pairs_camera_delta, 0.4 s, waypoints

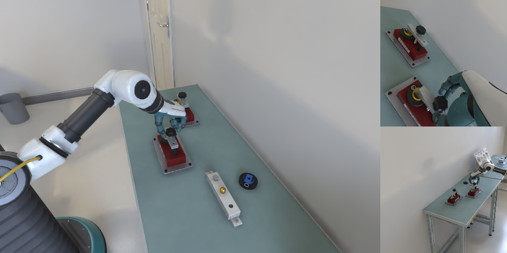R -62 13 684, 0 79 62, 76 -40 51, 36, tips 15 21 125, 24 72 125, 6 72 125, -10 39 64, -22 40 57. Base. Camera 548, 0 -79 -62

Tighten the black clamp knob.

position x=+0 y=+0 z=+0 rotation rx=+0.1 ry=+0.3 rz=+0.3 grip=-23 thumb thumb_x=+0 thumb_y=+12 thumb_z=+0 index index_x=+0 index_y=-11 index_z=+1 middle middle_x=+0 middle_y=-11 middle_z=+1 ring ring_x=+0 ring_y=+1 ring_z=+2 little little_x=+1 little_y=-1 little_z=+3 | base forward=+0 left=+0 turn_left=+0.0
